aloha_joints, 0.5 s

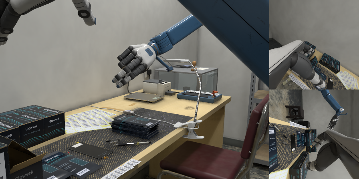R joints 42 93 -69 118 5 10 15, 652 -454 221, 79 -1 -62, 17 96 20, 83, tips 22 14 177, 34 118 178, 8 118 178, -14 57 94, -30 55 85. L joints 52 19 -23 94 56 -75 56, 860 20 431, -4 -80 -60, -100 1 5, 136, tips 21 15 175, 30 -148 177, 6 -149 178, -18 -150 173, -40 -147 146. Torso joints 404. Camera 798 593 404, -19 -96 -20, -98 19 0
[0.899, 0.324, -0.401, 1.633, 0.982, -1.302, 0.974, 1.00, 0.021, 0.015, 0.175, 0.030, -0.148, 0.177, 0.006, -0.149, 0.178, -0.018, -0.150, 0.173, -0.040, -0.147, 0.146, 0.727, 1.630, -1.196, 2.056, 0.080, 0.175, 0.265, 0.61, 0.022, 0.014, 0.177, 0.034, 0.118, 0.178, 0.008, 0.118, 0.178, -0.014, 0.057, 0.094, -0.030, 0.055, 0.085, 0.404]

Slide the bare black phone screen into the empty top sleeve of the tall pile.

[0.899, 0.324, -0.401, 1.634, 0.982, -1.302, 0.974, 1.00, 0.021, 0.015, 0.175, 0.030, -0.148, 0.177, 0.006, -0.149, 0.178, -0.018, -0.150, 0.173, -0.040, -0.147, 0.146, 0.911, 1.518, -1.365, 2.053, 0.265, -0.026, 0.220, 0.61, 0.022, 0.014, 0.177, 0.034, 0.119, 0.178, 0.008, 0.118, 0.178, -0.014, 0.057, 0.094, -0.030, 0.055, 0.085, 0.404]
